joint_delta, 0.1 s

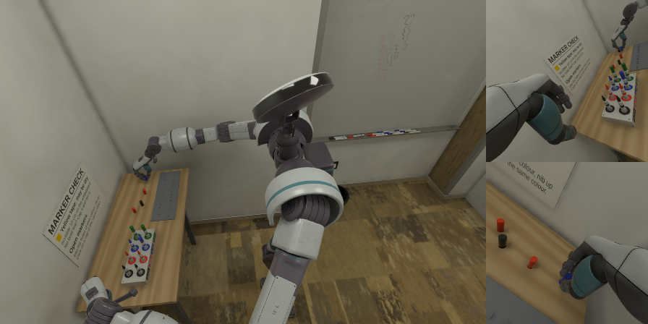R joints 49 46 -40 64 59 -48 -3, 810 -497 859, 1 0 -100, 99 13 1, 5, tips 22 45 153, 34 70 154, 9 71 154. L joints 42 50 -28 95 78 -54 -25, 742 295 1048, 24 -18 -95, -69 66 -30, 40, tips 21 -28 153, 34 -88 154, 9 -88 154. Torso joints 567. Base. Camera 189 689 2056, -1 -72 -69, -100 6 -5

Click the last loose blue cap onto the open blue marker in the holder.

R510515503548490461534495t500509498i499495498m500494498 L500500500499501500499501t500500500i500501500m500501500 B500500500
